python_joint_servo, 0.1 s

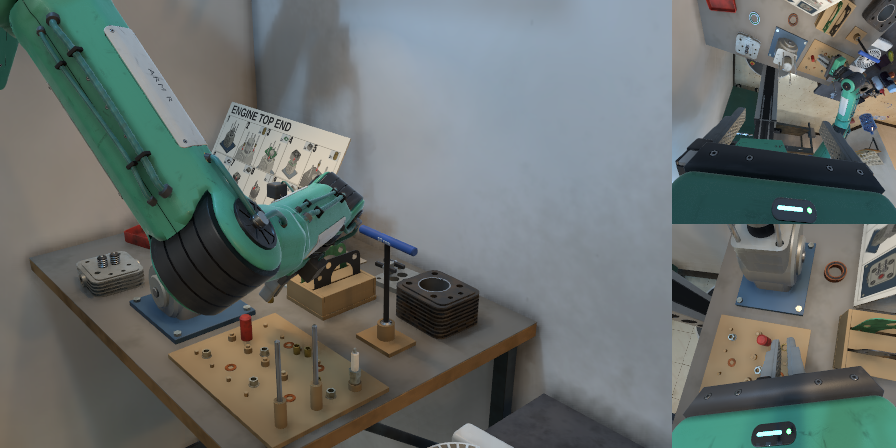R joints -1 42 -22 97 73 -73 97, 414 -275 76, -6 57 -82, 99 11 0, 10. L joints 112 -3 -119 50 -27 103 -135, 603 -61 558, -55 -7 -83, -1 -100 9, 110. Torso joints 820. Base. Camera -347 -987 610, 74 56 -38, 60 -80 -1
right.servo_j([-0.021, 0.733, -0.384, 1.697, 1.281, -1.274, 1.692])
right.gripper.move(0.010)
left.servo_j([1.947, -0.061, -2.076, 0.876, -0.473, 1.799, -2.358])
left.gripper.move(0.110)
torso.move(0.820)
base.move(0.000, 0.000, 0.000)

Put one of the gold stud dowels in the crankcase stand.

right.servo_j([-0.019, 0.797, -0.342, 1.841, 1.322, -1.341, 1.799])
right.gripper.move(0.008)
